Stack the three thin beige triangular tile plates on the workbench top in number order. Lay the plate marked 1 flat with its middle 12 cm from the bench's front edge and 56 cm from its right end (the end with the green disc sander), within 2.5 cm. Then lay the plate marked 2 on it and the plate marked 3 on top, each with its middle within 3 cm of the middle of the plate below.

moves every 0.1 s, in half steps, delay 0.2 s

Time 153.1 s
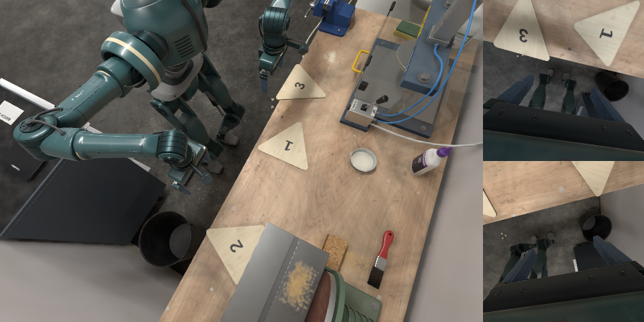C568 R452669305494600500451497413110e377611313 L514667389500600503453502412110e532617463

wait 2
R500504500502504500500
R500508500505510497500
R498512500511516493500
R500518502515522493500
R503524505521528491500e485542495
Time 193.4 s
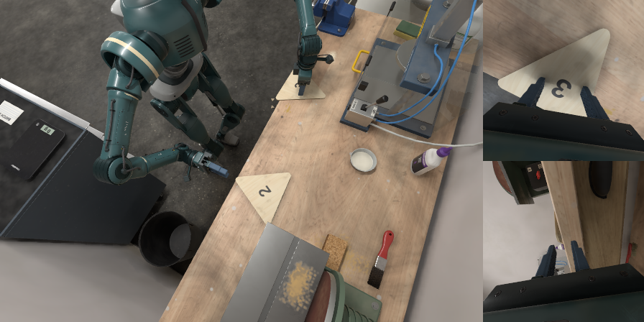C568 R466717321591503459498600504029e390658309 L549715414499600503483502401070e536640487

L492510481500510500500
L489510480500510500500
L489508480500510500500
L489508480500512502500
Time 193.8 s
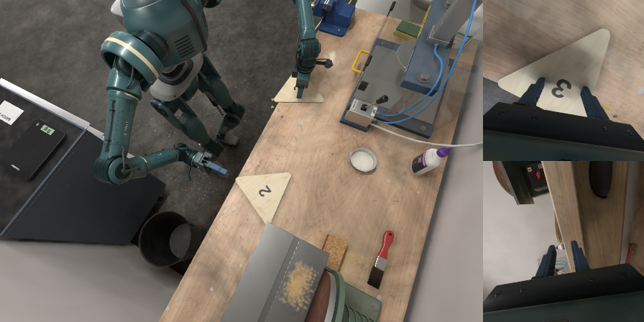C568 R466717321591503459498600504029e390658309 L547715411499600503477502403070e536640484

L491510479500512502500
L492510481500510500500
L490508482500510500500
L489510480500510500500
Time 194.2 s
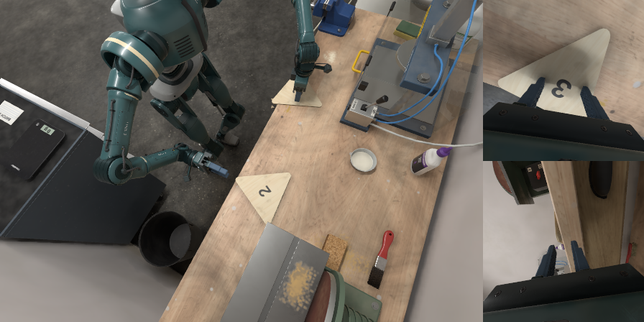C568 R466717321591503459498600504029e390658309 L545715407499600503470502405070e536641480

L489510480500510500500
L489508480500510500500
L491510479500510500500
L491510479500512500500
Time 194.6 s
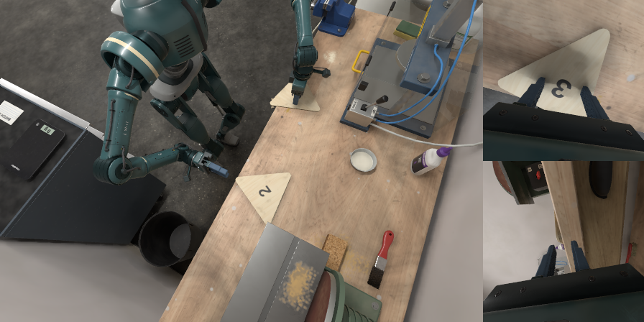C568 R466717321591503459498600504029e390658309 L544715403500600503464502407070e536641477

L489510480500512502500
L490510482500510502500
L489510480500510500500
L489510480500510500500
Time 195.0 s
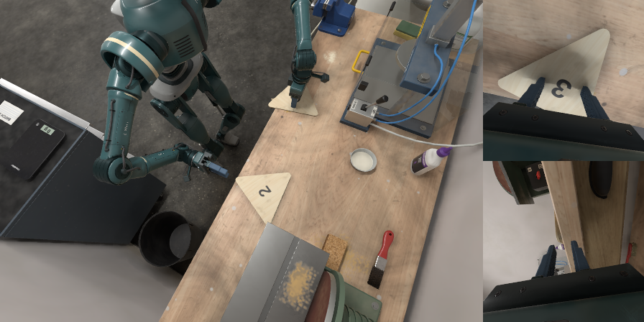C568 R466717321591503459498600504029e390658309 L542715399500600503457502410070e536641473

L489510480500510500500
L492510481500510500500
L492510481500512500500
L489510480500512500500
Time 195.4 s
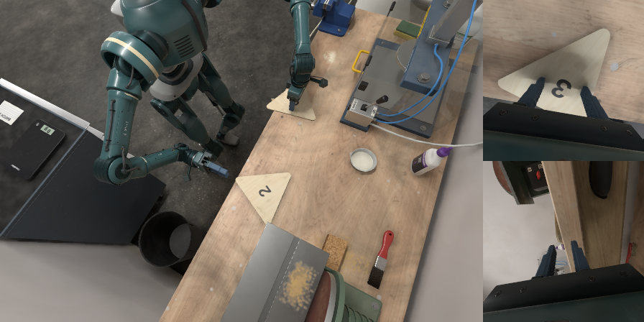C568 R466717321591503459498600504029e390658309 L540715395500600503451502413070e535642469

L489510480500510502500
L489510480500510502500
L489510480500510500500
L491510479500510500500
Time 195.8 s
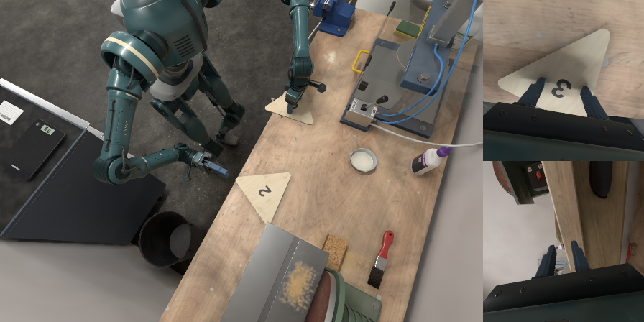C568 R466717321591503459498600504029e390658309 L539715391500600503445502417070e535642465

L491510479500510500500
L489510480500510500500
L489510480500510500500
L489510480500510500500
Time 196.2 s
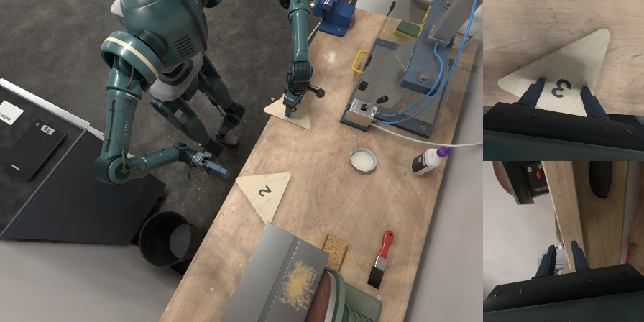C568 R466717321591503459498600504029e390658309 L537715387500600503439502421070e534642461

L492510483500510500500
L493510487500508500500
hold
hold
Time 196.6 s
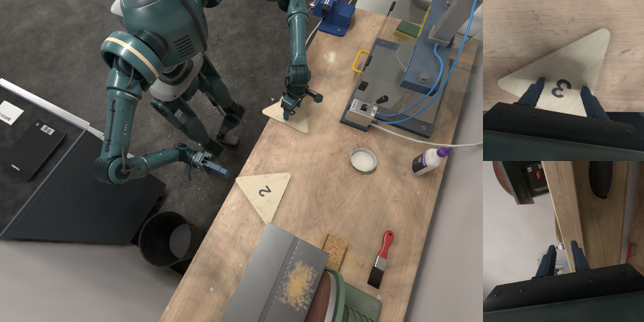C568 R466717321591503459498600504029e390658309 L535715383501600503434502425070e532643458

hold
L500490500
L498478502500500500540
L503460514500498500500
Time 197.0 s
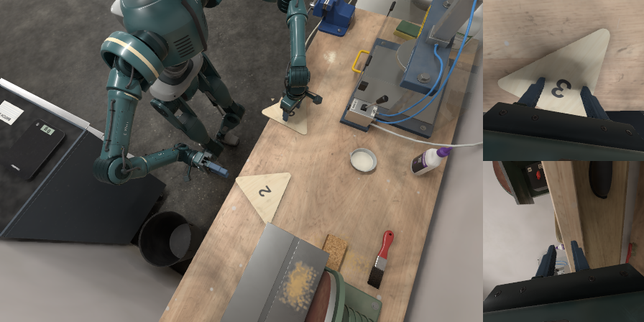C568 R466717321591503459498600504029e390658309 L535715382501600503433502426070e532643457

L505452530500494500500
L507446541500492500500
L508450545500490500500
L511446547500490500500
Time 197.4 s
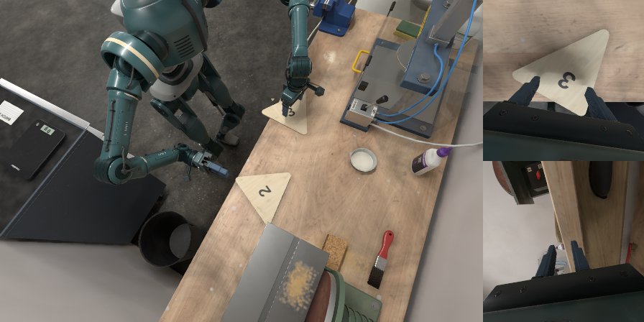C568 R466717321591503459498600504029e390658309 L535706386501600503435502424092e534639461

L509446549500490502500
L508456554500490502500
L507466560500490500500
L506472562502490500500
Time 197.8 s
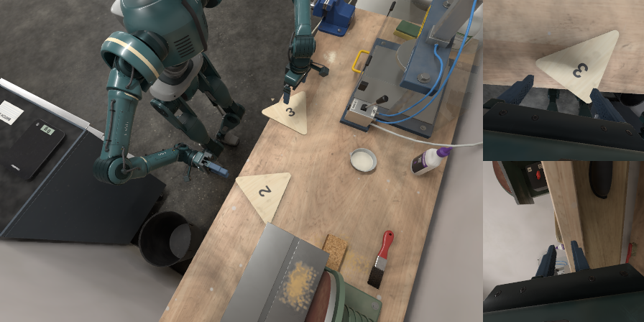C568 R466717321591503459498600504029e390658309 L537695397500600502440502420110e536633471

L508472564502492500500
L508474564500492500500
L507474566500492502500
L507474566500490502500
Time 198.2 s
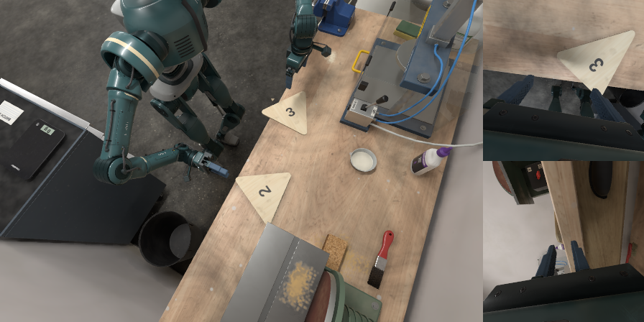C568 R466717321591503459498600504029e390658309 L539689410500600503446502416110e537629485

L506474562500492500500
L505480548502494500500
L503486530502496500500
L501496512
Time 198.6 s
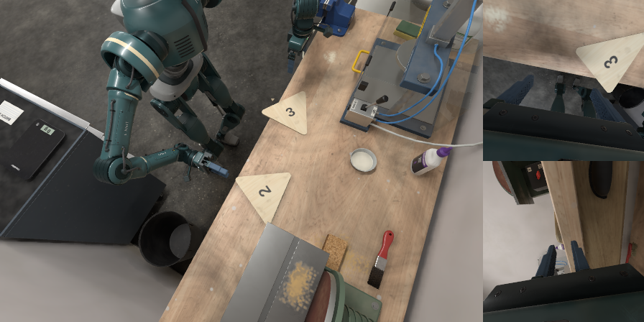C568 R466717321591503459498600504029e390658309 L541683423500600502451502413110e535628498

L501500504
hold
hold
R507500513500496500500
R515498529500494500500
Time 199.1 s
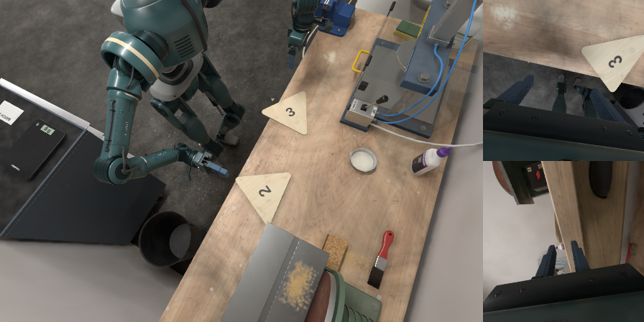C568 R466717321591503459498600504029e390658309 L541682426500600503452503412110e534627502

R521498548500490500500
R526498562498488500500
R530498567498488500500
R532498567500488500500
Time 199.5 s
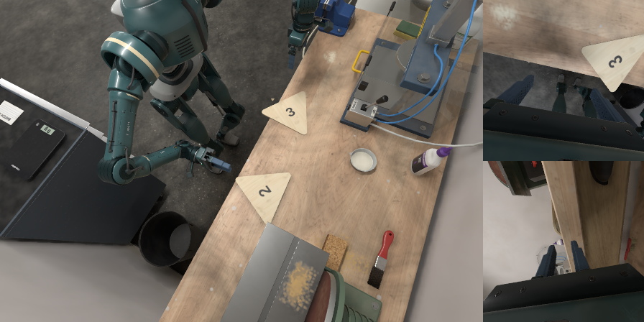C568 R470717328593503464498600503029e392660309 L541682426500600503452503412110e534627502

R530498569500486500500e536524506
R528498569500486500500
R528498568500486500500
R530498567500486500500
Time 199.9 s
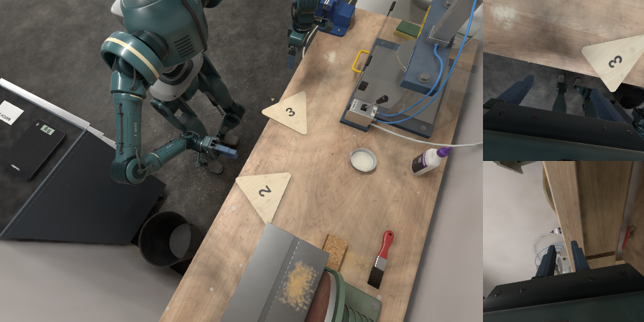C568 R476716342596503472497600502029e399665310 L541682426500600503452503412110e534627502

R529498565500488500500
R528498568500488502500e540524513
R528500568500486502500 Le498492500
R530498567500486500500
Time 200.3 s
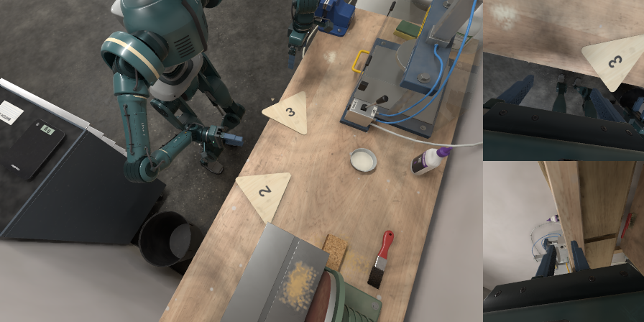C568 R482716356598503481497600502029e406671313 L541682426500600503452503412110e534627502

R531498565500488500500e540522522
R531498565500488500500
R532500567500490500500
R531502565500490500500
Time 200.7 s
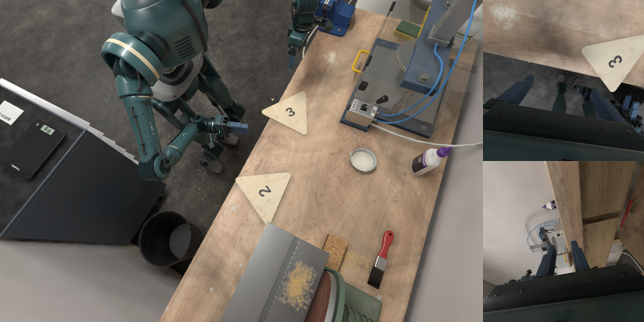C568 R489716370599504490496600502029e414676316 L541682426500600503452503412110e534626502

R533500562500490500500
R533498556500492500500e543518527
R531498538
R525498519
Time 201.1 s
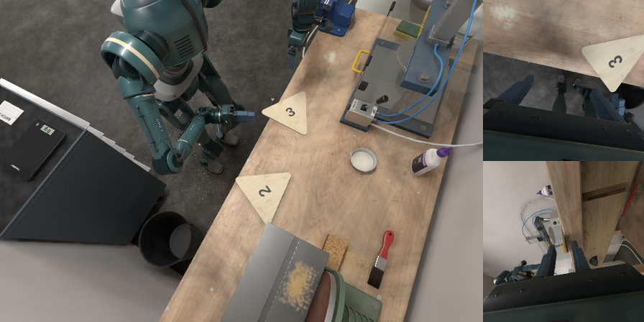C568 R495716383600503497497600502029e422682322 L541682426500600503452503412110e534625502

R512500508
hold
hold
hold
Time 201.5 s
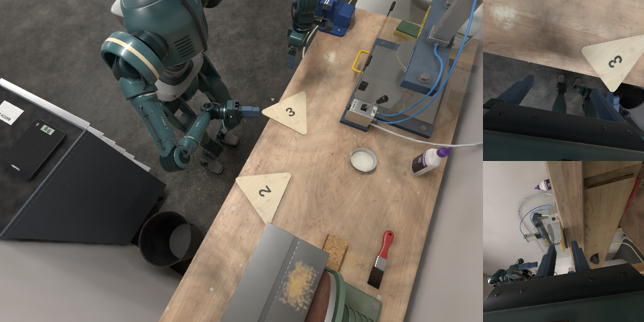C568 R500715387600503498497600501029e428684326 L541682426500600503452503412110e534625502

R508500498500498500491
R516500498
R524500497500500500500
R530498497
R536498496
R534500498
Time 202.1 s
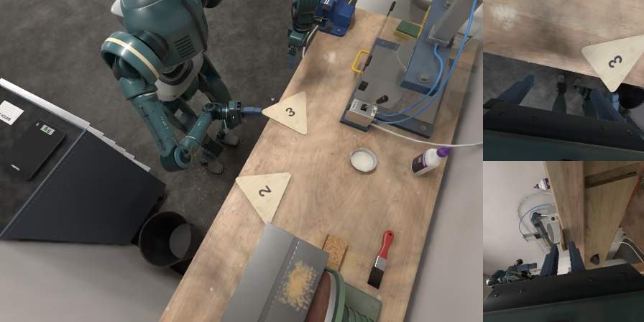C568 R502716387600503499497600502020e429683326 L541682426500600503452503412110e534625502

R527502500
R516500498
hold
R502500500
